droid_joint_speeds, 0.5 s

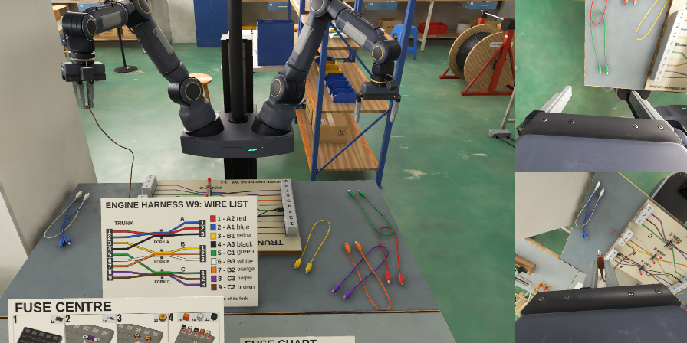R joints 49 8 37 78 -27 83 130, 427 -439 433, 14 -8 -99, -59 79 -15, 11. L joints 28 3 -7 94 -17 72 -31, 329 477 336, 0 0 -100, 0 -100 0, 110. Torso joints 590. Base. Camera 1552 61 878, -85 1 -52, 2 100 0

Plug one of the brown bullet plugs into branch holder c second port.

[-0.10, 0.07, 0.00, -0.28, -0.07, 0.23, 0.03, 1.00, 0.00, 0.00, 0.00, 0.00, 0.00, 0.00, 0.00, 0.00, 0.000, 0.000, 0.000, 0.000]
